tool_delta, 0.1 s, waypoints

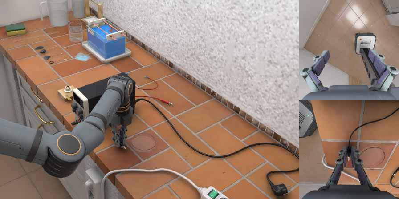R -58 875 925, 0 100 0, 79 0 61, 10. L -953 641 1016, 0 100 0, 99 0 -13, 106. Camera 908, 3 60 80, 100 -5 0

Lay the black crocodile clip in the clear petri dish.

R479558484500500500498 L500500500500500500500
